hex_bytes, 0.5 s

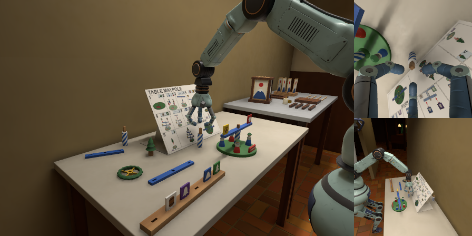R 113 286 936, 0 100 1, -84 -1 54, 41, tips 0 -28 133, 25 15 132, -25 15 133. Base. Camera 393, 1 26 96, 100 -2 0

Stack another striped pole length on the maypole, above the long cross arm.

8097E5B118158127E3BB68007E480781280D814801805808800800800
